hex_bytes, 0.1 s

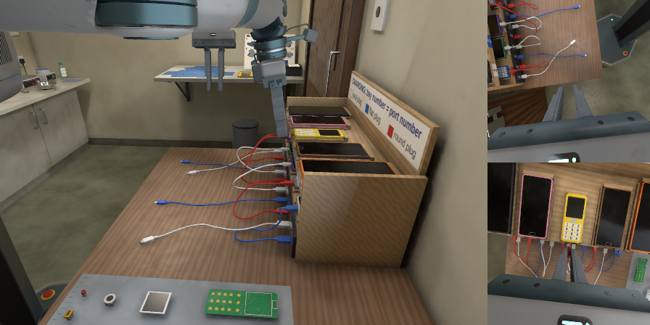R 89 245 655, 18 98 -1, -9 1 -100, 8. L -93 207 945, -2 98 -21, -100 0 8, 24. Camera 416, 0 45 89, 100 0 0

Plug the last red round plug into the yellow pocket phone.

809800801800800800FFF800800800800800800D01
